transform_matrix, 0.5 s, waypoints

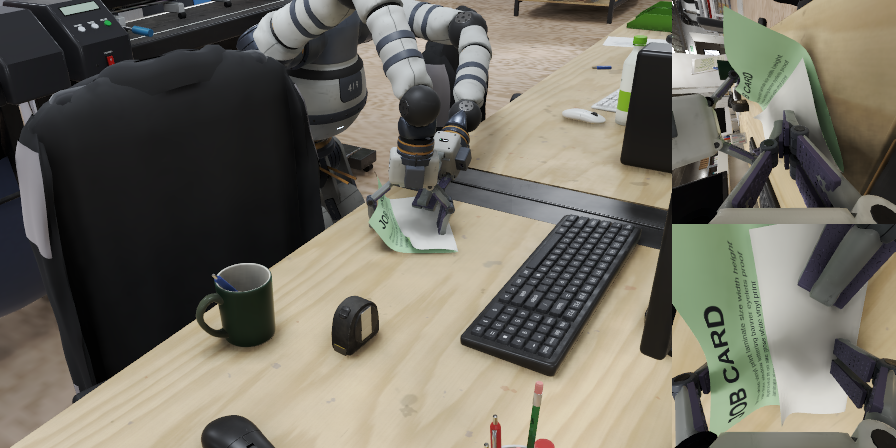R 434 -346 8, -7 -5 -100, 84 54 -8, 115. L 424 -262 24, 9 -89 -45, -6 45 -89, 0. Camera 982 -1301 594, -53 71 -46, 81 58 -4
right matrix: -0.540 0.839 -0.070 0.434 0.842 0.538 -0.047 -0.346 -0.001 -0.085 -0.996 0.008; gripper: 0.115
left matrix: -0.994 -0.057 0.089 0.424 -0.105 0.446 -0.889 -0.262 0.011 -0.893 -0.449 0.024; gripper: 0.000

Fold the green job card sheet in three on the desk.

right matrix: -0.538 0.839 -0.087 0.432 0.843 0.535 -0.054 -0.348 0.001 -0.102 -0.995 0.004; gripper: 0.114
left matrix: -0.994 -0.058 0.094 0.425 -0.110 0.446 -0.888 -0.263 0.010 -0.893 -0.450 0.010
